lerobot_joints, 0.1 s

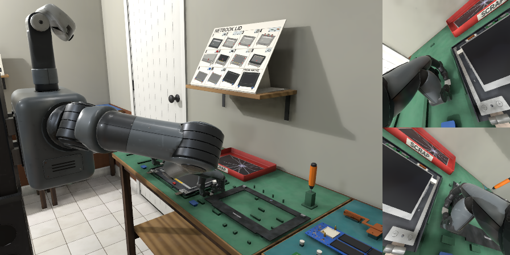R joints 63 71 -94 127 22 -65 104, 523 -163 -2, 4 0 -100, 99 -15 4, 4, tips 17 30 108, 25 57 110, 6 44 74, -13 40 66. L joints 6 44 -31 125 8 -79 58, 517 219 -3, 4 1 -100, -98 -18 -4, 3, tips 17 -31 108, 25 -58 109, 6 -44 75, -13 -41 66. Torso joints 590. Base. Camera -61 -906 502, 54 80 -25, 83 -56 -2
{"right_j1.pos": 62.9, "right_j2.pos": 71.1, "right_j3.pos": -94.2, "right_j4.pos": 127.4, "right_j5.pos": 21.7, "right_j6.pos": -65.5, "right_j7.pos": 104.2, "right_grip.pos": 4, "right_thumb_x.pos": 17.3, "right_thumb_y.pos": 30.0, "right_thumb_z.pos": 108.1, "right_index_x.pos": 24.8, "right_index_y.pos": 57.0, "right_index_z.pos": 109.6, "right_middle_x.pos": 5.6, "right_middle_y.pos": 43.9, "right_middle_z.pos": 74.4, "right_ring_x.pos": -13.1, "right_ring_y.pos": 40.4, "right_ring_z.pos": 66.5, "left_j1.pos": 6.1, "left_j2.pos": 44.2, "left_j3.pos": -31.2, "left_j4.pos": 124.8, "left_j5.pos": 7.9, "left_j6.pos": -79.1, "left_j7.pos": 58.0, "left_grip.pos": 4, "left_thumb_x.pos": 16.9, "left_thumb_y.pos": -30.9, "left_thumb_z.pos": 108.2, "left_index_x.pos": 24.9, "left_index_y.pos": -57.8, "left_index_z.pos": 109.4, "left_middle_x.pos": 5.6, "left_middle_y.pos": -43.7, "left_middle_z.pos": 74.7, "left_ring_x.pos": -13.1, "left_ring_y.pos": -40.5, "left_ring_z.pos": 66.4, "t1.pos": 590.4, "forward.pos": 0.0, "left.pos": 0.0, "turn_left.pos": 0.0}

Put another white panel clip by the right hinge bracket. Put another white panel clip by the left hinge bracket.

{"right_j1.pos": 62.8, "right_j2.pos": 71.1, "right_j3.pos": -94.2, "right_j4.pos": 127.4, "right_j5.pos": 21.7, "right_j6.pos": -65.5, "right_j7.pos": 104.2, "right_grip.pos": 0, "right_thumb_x.pos": 18.4, "right_thumb_y.pos": 32.7, "right_thumb_z.pos": 106.1, "right_index_x.pos": 24.9, "right_index_y.pos": 53.4, "right_index_z.pos": 106.9, "right_middle_x.pos": 5.6, "right_middle_y.pos": 43.9, "right_middle_z.pos": 72.4, "right_ring_x.pos": -13.1, "right_ring_y.pos": 40.4, "right_ring_z.pos": 64.5, "left_j1.pos": 6.2, "left_j2.pos": 44.2, "left_j3.pos": -31.2, "left_j4.pos": 124.8, "left_j5.pos": 8.0, "left_j6.pos": -79.1, "left_j7.pos": 57.9, "left_grip.pos": 1, "left_thumb_x.pos": 17.9, "left_thumb_y.pos": -33.9, "left_thumb_z.pos": 106.2, "left_index_x.pos": 24.9, "left_index_y.pos": -54.8, "left_index_z.pos": 107.4, "left_middle_x.pos": 5.6, "left_middle_y.pos": -43.7, "left_middle_z.pos": 72.7, "left_ring_x.pos": -13.1, "left_ring_y.pos": -40.6, "left_ring_z.pos": 65.4, "t1.pos": 590.3, "forward.pos": 0.0, "left.pos": 0.0, "turn_left.pos": 0.0}
